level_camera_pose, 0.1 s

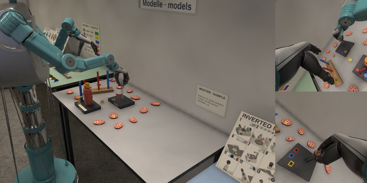R -105 598 1469, 2 100 3, 82 -3 57, 19, tips 15 29 125, 21 63 125, 4 63 125. L -337 414 1550, 0 100 0, -94 0 -33, 96, tips 15 12 123, 21 -106 124, 4 -106 125. Base. Camera 750, 0 41 91, 100 0 0
R474649617502600503582497557019t500500500i500500500m500500500 L416603637500600500406500467096t500500500i500500500m500500500 B500500500

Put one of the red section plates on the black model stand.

R474651617502600503582497557004t501514496i499490497m500495498
